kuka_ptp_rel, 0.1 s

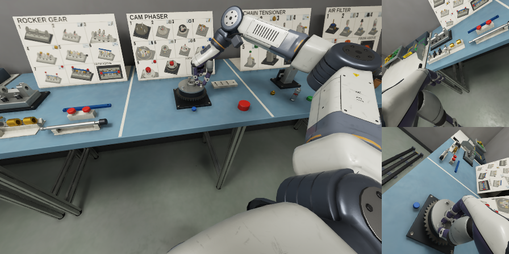R joints 111 63 -101 79 126 -76 -51, 567 -354 84, -1 -2 -100, 41 91 -2, 1, tips 15 35 124, 16 58 126, 6 44 71, -10 40 63, -21 39 57. L joints 89 92 -50 123 92 -91 32, 399 400 164, 0 0 -100, -100 0 0, 96, tips 15 12 123, 21 -106 124, 4 -106 125, -13 -107 122, -28 -104 102. Torso joints 491. Base. Head -31 46. Camera 119 -41 383, 60 -35 -72, -51 -86 0

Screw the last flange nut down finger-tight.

R: PTP_REL {A1 3.51, A2 1.55, A3 -3.45, A4 4.65, A5 -6.40, A6 3.89, A7 13.75}
R: GRIP(0.6)
R: SET_little({little_x -0.2, little_y 0.1, little_z -1.1})
L: PTP_REL {A1 0.00, A2 0.06, A3 0.00, A4 0.04, A5 0.03, A6 0.03, A7 0.00}
